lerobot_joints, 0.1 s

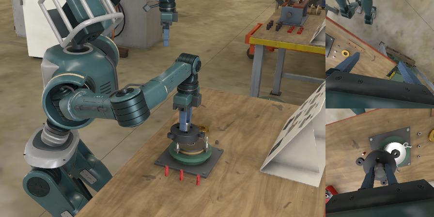R joints 115 46 -98 110 -70 94 -94, 407 -180 164, -1 0 -100, 38 92 0, 29. L joints -1 126 29 109 133 -99 33, 326 328 295, 0 0 -100, 0 100 0, 110. Torso joints 325. Base. Camera 371 -1418 822, -3 90 -44, 100 4 2
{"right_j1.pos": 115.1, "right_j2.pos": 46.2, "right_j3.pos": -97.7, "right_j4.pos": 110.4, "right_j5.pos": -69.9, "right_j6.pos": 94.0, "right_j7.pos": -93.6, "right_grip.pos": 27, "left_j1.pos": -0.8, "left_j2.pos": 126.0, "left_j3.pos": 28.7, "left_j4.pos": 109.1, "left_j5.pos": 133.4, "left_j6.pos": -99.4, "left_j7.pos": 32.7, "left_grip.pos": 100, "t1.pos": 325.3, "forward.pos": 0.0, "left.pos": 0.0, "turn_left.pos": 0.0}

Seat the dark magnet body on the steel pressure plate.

{"right_j1.pos": 114.4, "right_j2.pos": 38.9, "right_j3.pos": -97.2, "right_j4.pos": 105.4, "right_j5.pos": -69.5, "right_j6.pos": 92.9, "right_j7.pos": -91.6, "right_grip.pos": 0, "left_j1.pos": -0.5, "left_j2.pos": 125.9, "left_j3.pos": 28.6, "left_j4.pos": 109.3, "left_j5.pos": 133.4, "left_j6.pos": -99.4, "left_j7.pos": 32.8, "left_grip.pos": 100, "t1.pos": 325.9, "forward.pos": 0.0, "left.pos": 0.0, "turn_left.pos": 0.0}
